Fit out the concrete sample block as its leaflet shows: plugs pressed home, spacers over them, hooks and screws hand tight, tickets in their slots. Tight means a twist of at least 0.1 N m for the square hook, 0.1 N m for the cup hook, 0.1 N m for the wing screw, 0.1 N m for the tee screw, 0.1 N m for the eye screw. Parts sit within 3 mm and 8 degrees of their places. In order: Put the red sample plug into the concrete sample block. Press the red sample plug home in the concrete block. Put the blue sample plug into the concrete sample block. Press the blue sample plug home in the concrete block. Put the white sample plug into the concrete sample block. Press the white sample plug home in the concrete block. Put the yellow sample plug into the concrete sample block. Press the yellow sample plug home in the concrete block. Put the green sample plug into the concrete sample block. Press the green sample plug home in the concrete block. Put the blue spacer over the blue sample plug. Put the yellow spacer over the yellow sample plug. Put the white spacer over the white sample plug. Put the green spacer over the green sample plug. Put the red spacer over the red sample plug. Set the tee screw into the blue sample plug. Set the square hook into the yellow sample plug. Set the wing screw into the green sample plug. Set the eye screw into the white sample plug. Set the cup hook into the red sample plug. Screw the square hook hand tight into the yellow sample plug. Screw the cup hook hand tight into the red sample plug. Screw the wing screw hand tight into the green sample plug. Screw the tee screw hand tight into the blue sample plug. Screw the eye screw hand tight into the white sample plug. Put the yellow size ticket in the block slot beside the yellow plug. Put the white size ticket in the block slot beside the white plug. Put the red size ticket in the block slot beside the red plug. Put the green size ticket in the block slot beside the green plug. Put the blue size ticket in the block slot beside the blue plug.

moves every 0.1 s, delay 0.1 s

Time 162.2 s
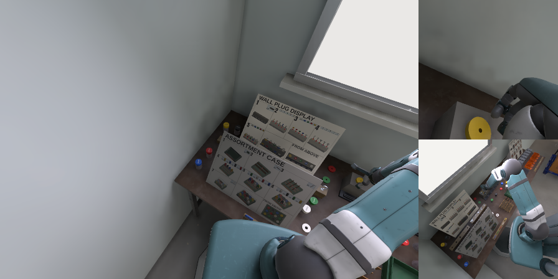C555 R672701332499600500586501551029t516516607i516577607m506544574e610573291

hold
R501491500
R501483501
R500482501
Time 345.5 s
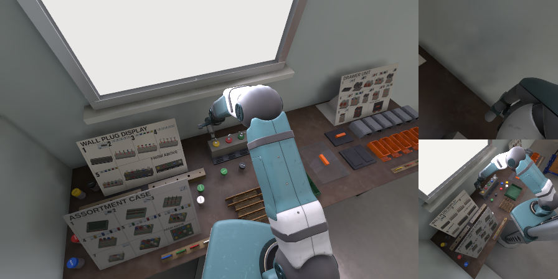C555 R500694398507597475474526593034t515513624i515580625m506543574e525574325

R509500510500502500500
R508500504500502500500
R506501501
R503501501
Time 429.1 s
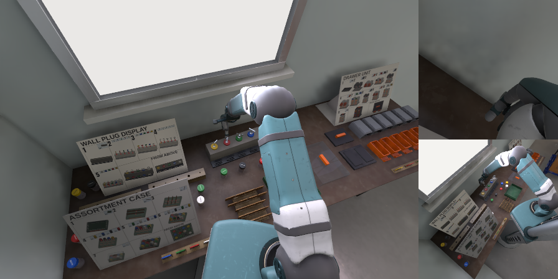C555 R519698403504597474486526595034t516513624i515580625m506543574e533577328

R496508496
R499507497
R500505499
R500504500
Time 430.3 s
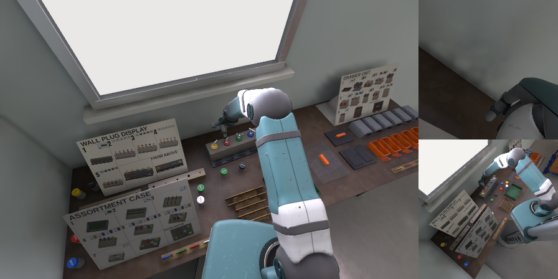C555 R517700401504596474484526595033t515514624i515580625m506543574e533577328

R501473498503497499500t500499500
R502474494505494498500
R505481487510489496500
R507489480514484494500
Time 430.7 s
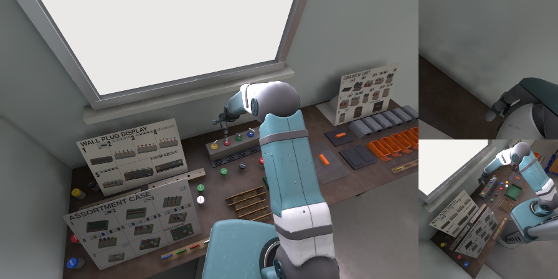C555 R518690400508598481478520595033t515514624i515580625m506543574e534567323

R508492477515483493500
R508493477515485493500
R507496483512489494500
R505498489507492495500
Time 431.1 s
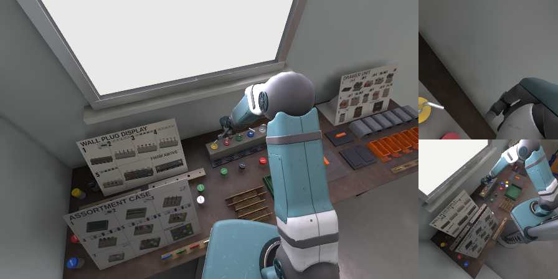C555 R522686391520598506458503591033t515513624i515580625m506543574e535559317

R503500495503496497500
hold
R501500500500500500500
hold
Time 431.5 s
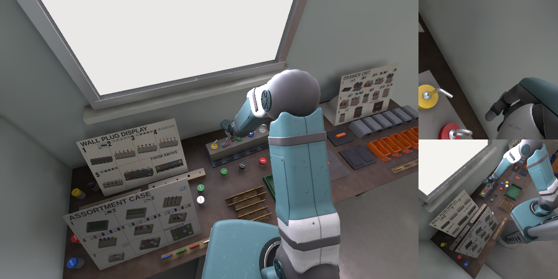C555 R523686390523597512453500588033t515513624i515580625m506543574e535558316

R500500500500501501500t500506500i500494500
R498501501499504503500t500512500i500488500
R497503501497508506500t500512500i500488500
R497505501496511508500t500510500i500490500
R497506502496511508500t500501500i500498500m500500499
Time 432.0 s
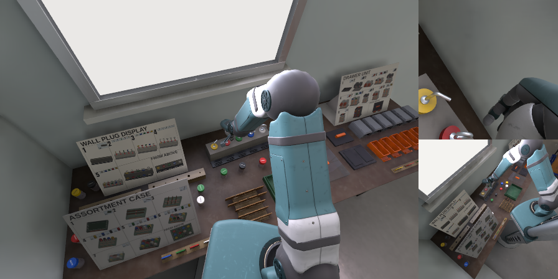C555 R522687390517598508460500592017t515525624i515569625m506543574e535559317

R497508502498508506500t500502500i500497500m500500501
R498510500i500497499m500501500
R499507500m500500499
R500502500500500500500t500502500m500501500
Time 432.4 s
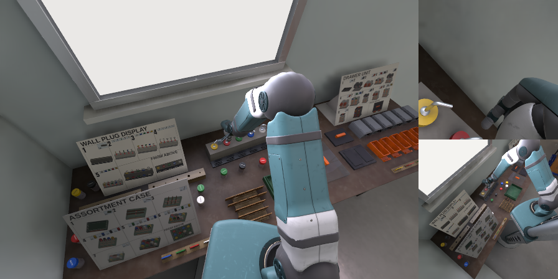C555 R520691390511599504469500595012t515527624i516565625m506544574e534562319

Ri500499500m500500499
Rt500502500i500501501m500500501
Rt500505500i500498501
Rt500505500i500497501
Rt500505500i500495500
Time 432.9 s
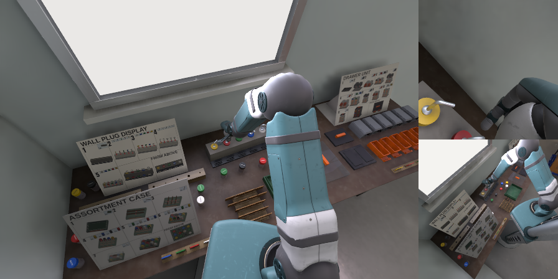C555 R520691390511599504469500595006t515532625i516563626m506544574e534562319

Rt500505500i501494500
Rt500505500i501494500
Rt500499500i501494500
Rt500499499i500494499
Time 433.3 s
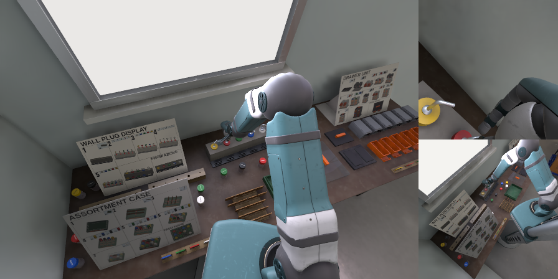C555 R520691390511599504469500595000t515535625i517556626m506544574e534561319

Rt500504499i500497499
Rt500506499i500498499m500500498
Rm500500497
hold
Rt501503499m500500498
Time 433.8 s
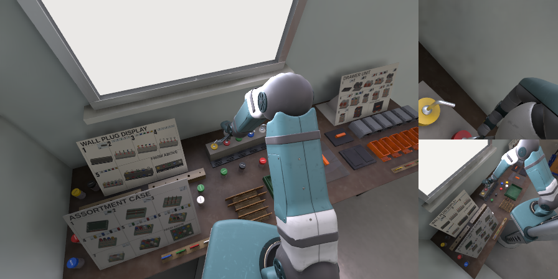C555 R520691390511599504469500595000t515536625i516554625m506544572e534561319

hold
R500500501500501501500
R501501501499507505500
R503502501498513509500
R503502500498516511500
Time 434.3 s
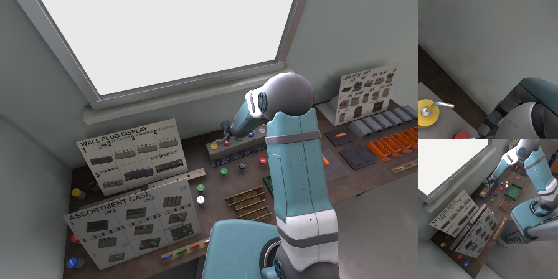C555 R521691390506600502476500597000t515535624i516554625m506544571e535562319

R503502500498516511500
R503502499498516511500
R504503499499516511500
R504503499500516512500
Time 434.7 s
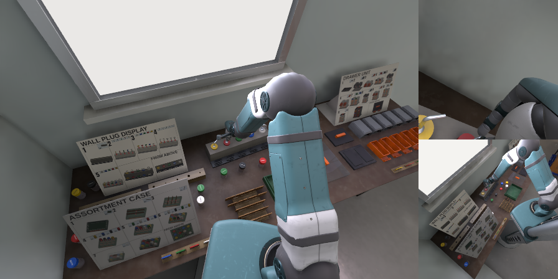C555 R521691390489599500500500600000t513535624i516554625m506544571e536562320

R503504498501516512500
R503504498502516513500
R503504498502515512500
R503504499501510508500
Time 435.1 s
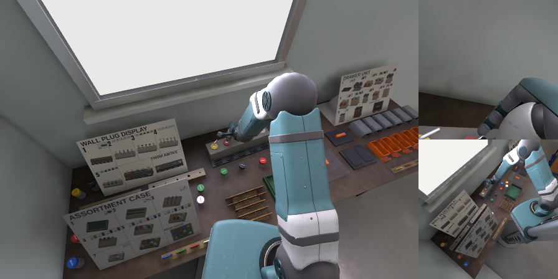C555 R521691390472596507524499597000t512535624i516554626m506544571e537562320

hold
hold
Ri500499500
Rt501501500
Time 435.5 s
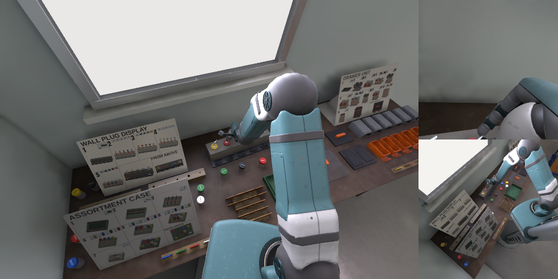C555 R522691390468594510530500595000t512535624i517554625m506544571e537562320

Rt500499500i500501500
Rt500497500i499503500
Rt500495500i499506500
Rt503485500i499519500m500500502
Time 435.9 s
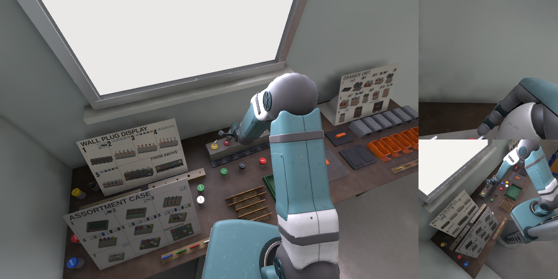C555 R522691390468594510530500595002t511532624i516555625m506544571e537563320

Rt505485499i499521499
Rt503494500i499516499m500500502
Rt501501500i499503500m500500502
Ri500497501
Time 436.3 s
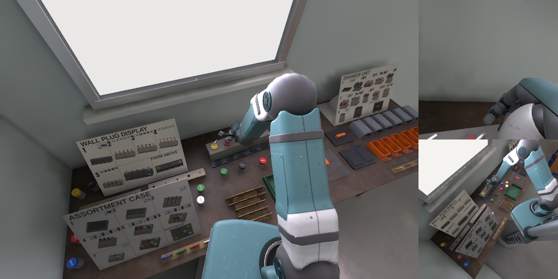C555 R522692390468594510530500595025t515520624i515576625m506544573e537563320

hold
Ri500497500
R500499500
R500493500501499499500
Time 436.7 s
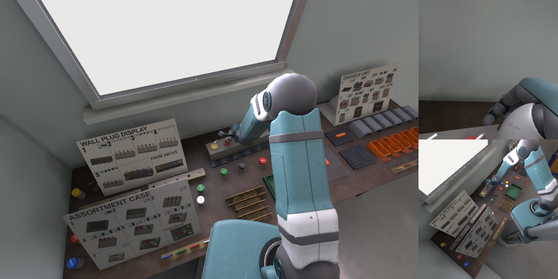C555 R522692390468594510530500595021t515522624i515572625m506544574e537563320

R500487501501497498500
R500489503502492493500
R501494504504486488500
R501498505505483485500
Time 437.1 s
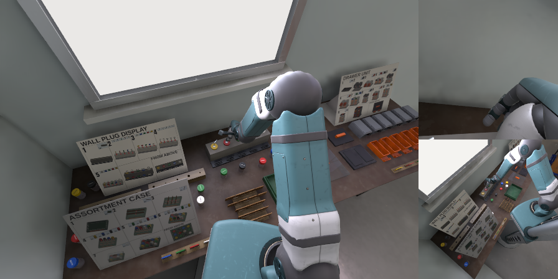C555 R522688391477597510518494598021t515522624i515572625m506544574e537560318

R501499505506482484500
R502501504506483485500
R502505503505486487500
R500514502503492492500
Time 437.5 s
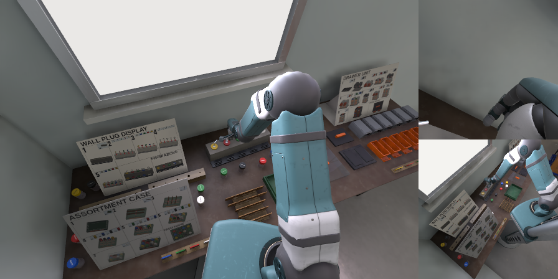C555 R524688393496599514491485598021t515522624i515572625m506544574e537561319

R499521502501497497500
R499522502
R499518500
R499512499500500500500
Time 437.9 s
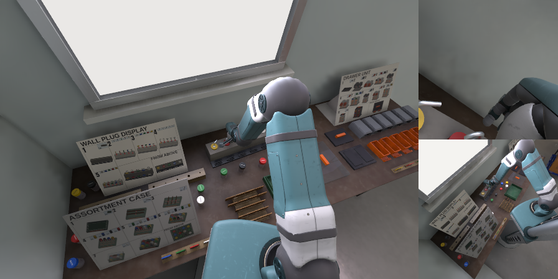C555 R523697394498599515487485598021t515522624i515572625m506544574e536568324

R499507499
R499507500t501499500
R500507500
hold
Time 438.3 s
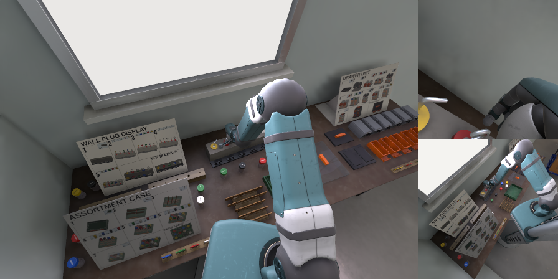C555 R523698394498599514487485598019t514524623i515572625m506544574e536569325

Rt503498501
R500505500t503490501i500507500
R501496500t503486501i500509500
R502485499t504485501
R503473499t501491501
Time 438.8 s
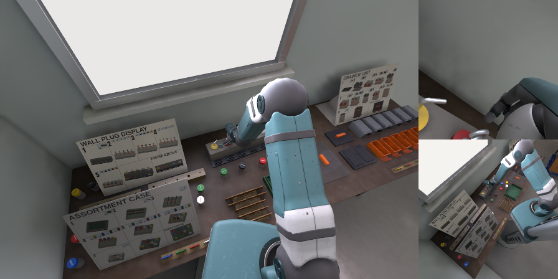C555 R523695393499599515487485598035t516512624i515579625m506544574e536566322

R505469500499501500500t499500500
R512477503491503499500t498503500
R521487507483505498500t499504500
R527495509479506498500
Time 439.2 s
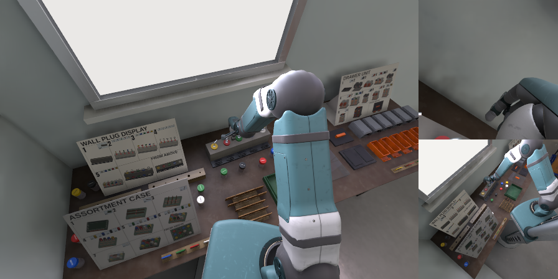C555 R529685394500600502491498600035t515512625i515580625m506544574e539559318

R529499508478506498500
R524501506482504499500
R517501504488503499500
R509500502494502500500
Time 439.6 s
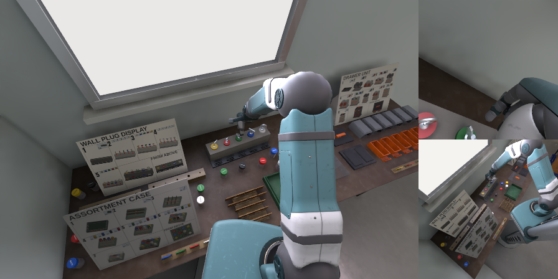C555 R538685396501597476498524597034t516513625i515580625m506544574e544562320

hold
R501500500
hold
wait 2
R497508507500499500500
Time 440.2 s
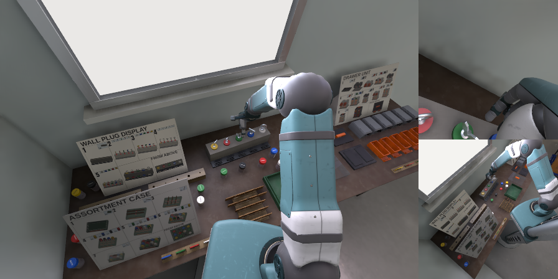C555 R539685396500597474499526597034t516513625i515580625m506544574e544563321

R493516515
R493524516500499500500
R495528511500499500500
R497527505
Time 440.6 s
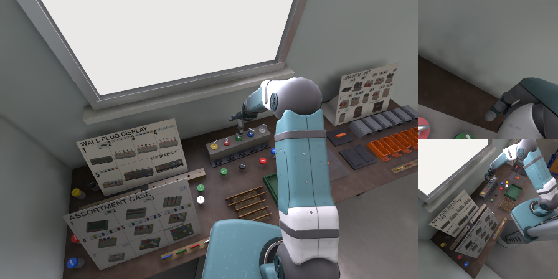C555 R537693401501596474497526596034t516513625i515580625m506544574e543572327

R499523502
R500515500
R501508500
R501506500
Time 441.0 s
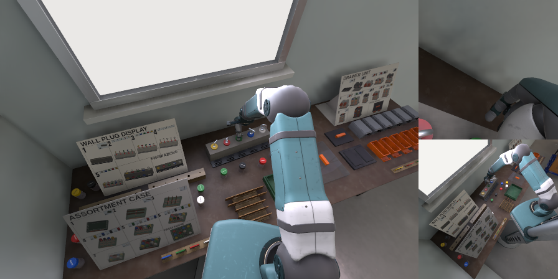C555 R536701402501596474497526596036t516511625i515580625m506544574e543577329

R501506500t499503499
hold
Rt498505499
Rt498506500
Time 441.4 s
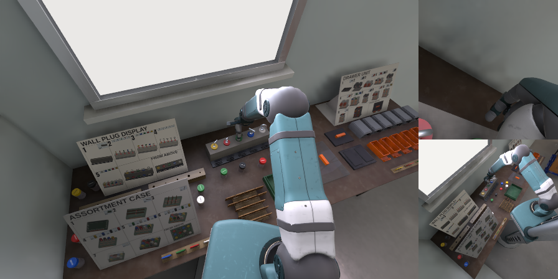C555 R537702403501596474497526596037t516510624i515580625m506544574e543578330

Rt498507500
R500503499t498508500
R500498498
R500491498t498508500
R498484499501499500500
R495481501t498505500
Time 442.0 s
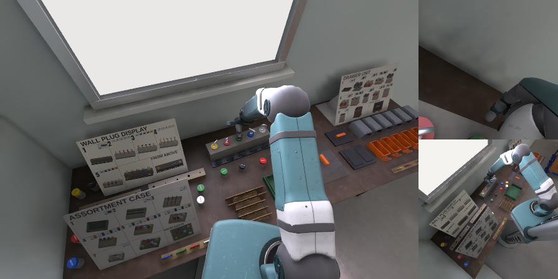C555 R536700401501596474497526596033t515514624i515580625m506544574e543575328

R494487503500499500500t499503500
R493495505500499500500t500499501
R494499508500499500500t501496500
R496500511t502497500
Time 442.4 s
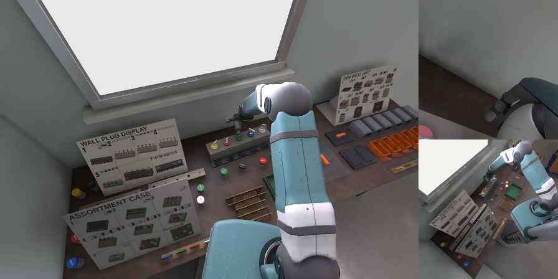C555 R534695403501597474495526597032t513515625i515580625m506544574e541574328

R500500513
R504499513500501500500
R510500510500502500500
R514500506500502500500t500502500
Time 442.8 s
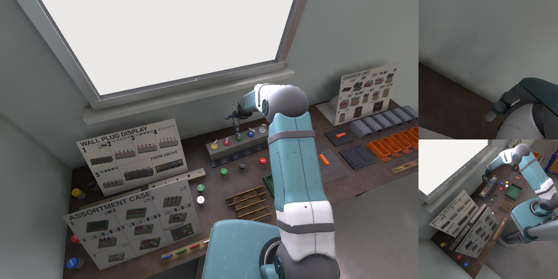C555 R535695408501597474496526596035t516512624i515580625m506544574e542578329

R515500501500502500500
R515501497501503500500t498502500
R512501493
R509501489500501500500t497500500
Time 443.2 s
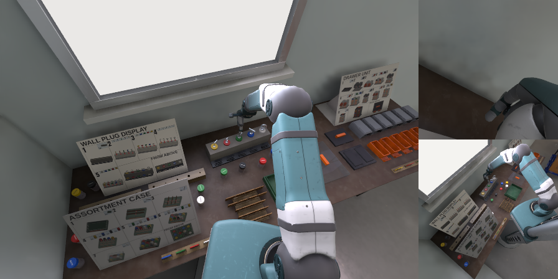C555 R541695408500597474500526597032t517515625i515580625m506544574e545577329

R504501486
R498502485t498498500
R492501488500498500500
R487500491500497500500t499497500
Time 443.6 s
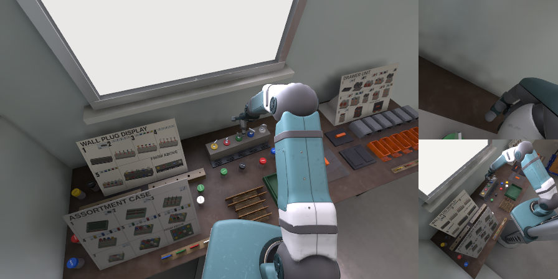C555 R541696403500597474500526597031t514516624i515580625m506544574e545573327

R484500496500497500500t500496500
R484500501499497500500
R486500506t502498500
R490499510500499500500t503499500
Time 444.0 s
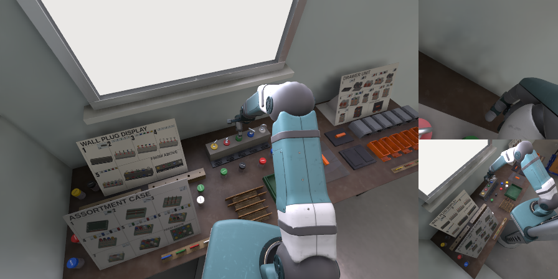C555 R535696402501597474496526596036t512511624i515580625m506544574e542574328

R495500512t504501500
R500500513
R505500513500501500500t502503500
R510500511500502500500t501504500
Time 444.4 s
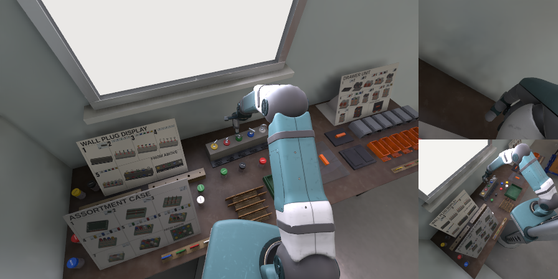C555 R534696407501597474495526596037t516510624i515580625m506544574e542577329

R514500507501503500500
R516501503501503500500t499504500
R514501497500502500500t498503500
R511501492500502500500t497502500
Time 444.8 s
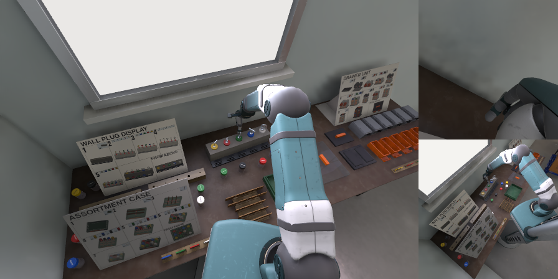C555 R539696409500597474499526597033t518514624i515580625m506544574e544578330

R508500488t497500500
R505500486t497499500
R500500485t497498500
R495500487499498500500t498497500
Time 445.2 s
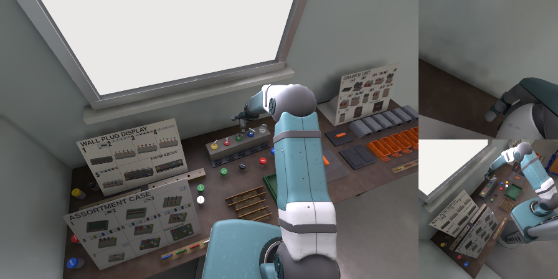C555 R542696404500597475501525597030t515517624i515580625m506544574e545574328

R489500491500497500500t499496500
R485501495500497500500t500496500
R485500501500497500500t501496500
R486500506t502497500
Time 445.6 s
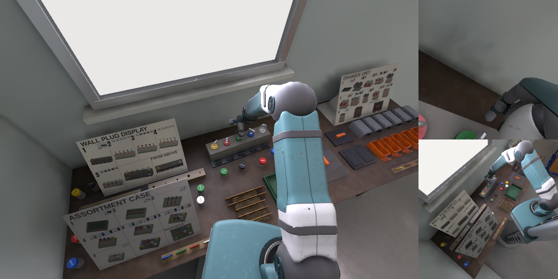C555 R537696401501597474497526597033t512514624i515580625m506544574e543573327

R490500510500499500500t503498500
R494501513t504500500
R499500514t504502500
R504500514500501500500t503504500
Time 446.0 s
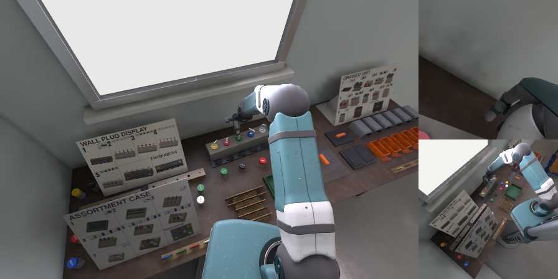C555 R534697406501597474495526596038t515509624i515580625m506544574e541577329

R510500511500502500500
R513500507500502500500t499505500
R515501501500503500500
R515502496500503500500t497503500
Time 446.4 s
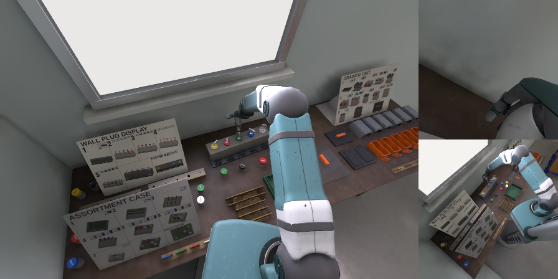C555 R538697409501597474498526597034t518513624i515580625m506544574e544579330

R512501491
R509501488500501500500t497500500
R503501486t497499500
R498501485
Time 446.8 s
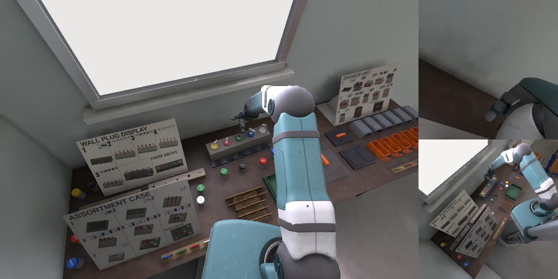C555 R542697405500597474501526597030t516517624i515580625m506544574e546576329

R492500487500498500500t498497501
R488499491500497500500t500496501
R486500496500497500500
R486500502500497500500t502497500
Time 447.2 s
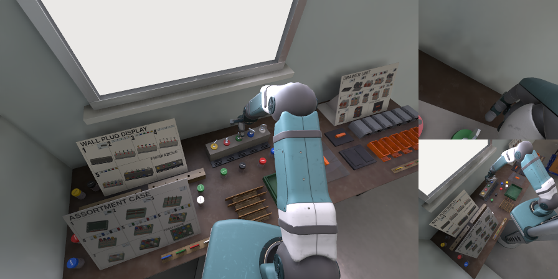C555 R539697401501597474498526597033t513514625i515580625m506544574e543574327

R487500507
R489500511500499500500t503499500
R494500513t503500500
R499499515t503502500
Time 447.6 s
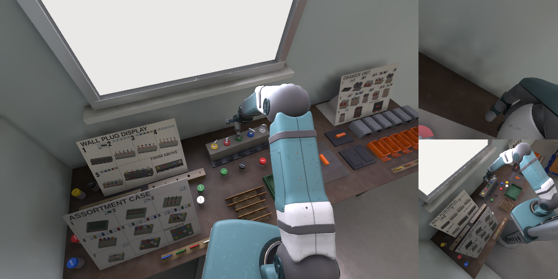C555 R534697404501597474495526596037t514510625i515580625m506544574e541577329

R505499514500501500500
R509499511500502500500t501503500
R509499507t499502500
R507500503500501500500
